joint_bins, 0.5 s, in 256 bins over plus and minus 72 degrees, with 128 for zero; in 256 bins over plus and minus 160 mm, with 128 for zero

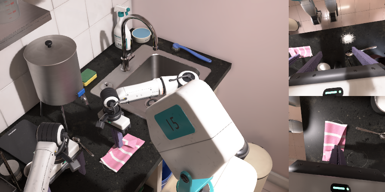R joints 101 36 -98 87 -77 92 -37, 493 -188 856, -9 0 -100, 99 -5 -9, 2. L joints 123 31 -96 91 -62 101 -119, 440 139 1027, 0 0 -100, 0 100 0, 128. Torso joints 246. Camera -92 471 1971, 41 -60 -69, -83 -55 -1

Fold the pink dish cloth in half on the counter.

126 127 127 126 127 126 127 36 128 128 128 128 128 128 128 255 128
